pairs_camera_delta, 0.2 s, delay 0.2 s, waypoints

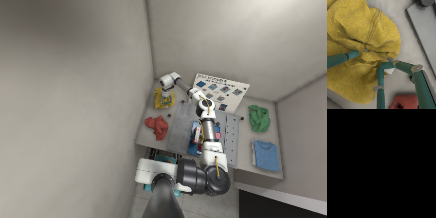R 25 -53 1207, 3 52 85, 20 83 -52, 34, tips 0 -61 199, 4 2 197, -5 1 197. Base. Camera 1902, 0 -40 -92

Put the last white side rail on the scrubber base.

position x=+0 y=-1 z=-2 rotation rx=-6.5 ry=+1.5 rz=-0.6 grip=-14 thumb thumb_x=+0 thumb_y=+1 thumb_z=+0 index index_x=-5 index_y=-1 index_z=-1 middle middle_x=+4 middle_y=+0 middle_z=-1 | base forward=+0 left=+0 turn_left=+0.0
